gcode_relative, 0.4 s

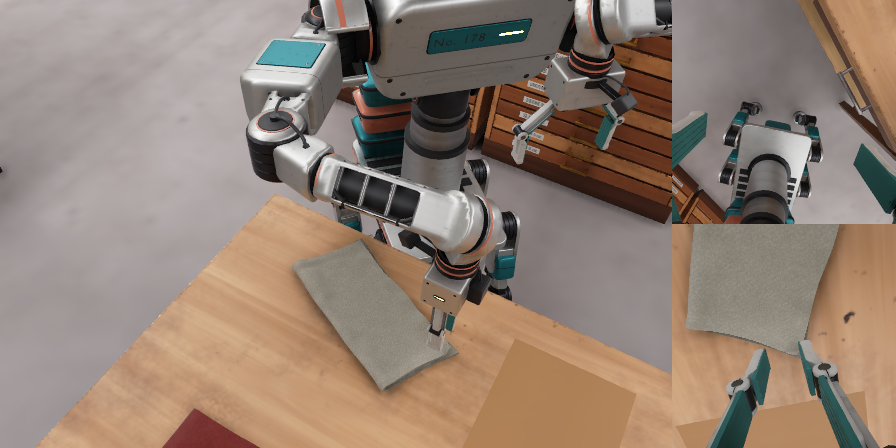R 673 -236 72, 0 0 -100, -71 70 0, 33. L 472 28 231, 0 0 -100, 0 -100 0, 144. Camera 1222 -549 1009, -65 16 -74, 23 97 0

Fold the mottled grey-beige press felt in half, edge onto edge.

T1 G91 G1 X6.1 Y-15.1 Z1.3 A0.3 B0.1 C22.4 S37.3
